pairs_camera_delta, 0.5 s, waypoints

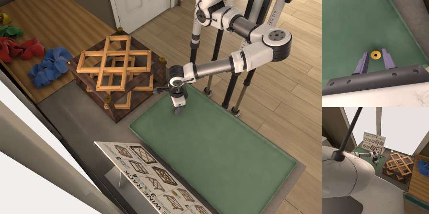R 71 3 1074, 4 54 84, -24 -81 54, 37. Base. Camera 934, -4 -54 -84

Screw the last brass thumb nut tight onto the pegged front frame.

position x=+0 y=+5 z=+8 grip=-37
